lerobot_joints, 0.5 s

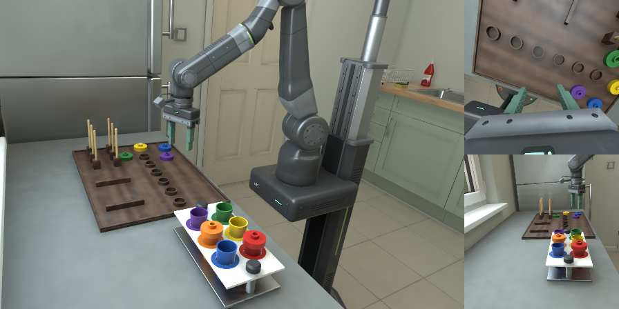R joints 12 25 101 0 54 -38, 438 -144 119, 0 1 -100, 44 -90 -1, 62. Torso joints 455. Base. Camera 836 800 523, -49 -78 -39, -86 50 9
{"j1.pos": 11.8, "j2.pos": 25.2, "j3.pos": 100.9, "j4.pos": 0.5, "j5.pos": 54.0, "j6.pos": -38.5, "grip.pos": 57, "t1.pos": 455.0, "forward.pos": 0.0, "left.pos": 0.0, "turn_left.pos": 0.0}

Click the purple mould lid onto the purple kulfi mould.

{"j1.pos": 26.6, "j2.pos": 32.9, "j3.pos": 94.4, "j4.pos": 0.0, "j5.pos": 52.5, "j6.pos": -49.3, "grip.pos": 57, "t1.pos": 455.0, "forward.pos": 0.1, "left.pos": -0.1, "turn_left.pos": 0.0}
